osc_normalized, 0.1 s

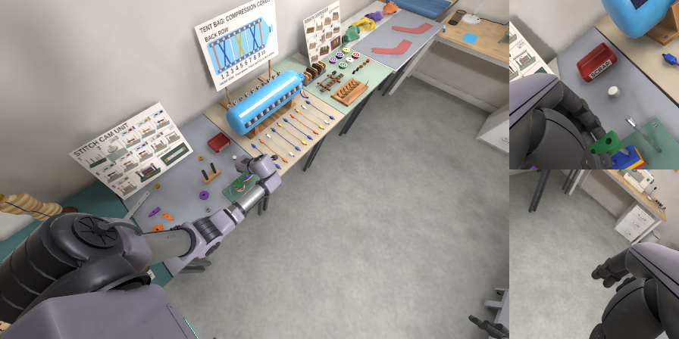R 455 -425 329, 0 0 -100, 100 0 0, 96, tips 15 -12 123, 26 105 124, 5 106 125, -16 106 122, -40 102 103. L 482 368 113, -1 0 -100, -1 -100 0, 14, tips 15 -31 124, 22 -59 126, 5 -60 125, -12 -43 55, -28 -40 51. Base. Head 45 62. Camera 205 45 916, 33 33 -88, 71 -71 0

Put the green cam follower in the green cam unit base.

[0.000, 0.000, 0.000, 0.000, 0.000, 0.000, -1.00, 0.000, 0.000, 0.000, 0.000, 0.000, 0.000, 0.000, 0.000, 0.000, 0.000, 0.000, 0.000, 0.000, 0.000, 0.000, 0.003, -0.002, -0.018, 0.000, 0.000, 0.000, 1.00, 0.000, 0.000, 0.000, 0.000, 0.000, 0.000, 0.000, 0.000, 0.000, 0.000, 0.000, 0.000, 0.000, 0.000, 0.000, 0.000, 0.000, 0.000, 0.000, 0.000]
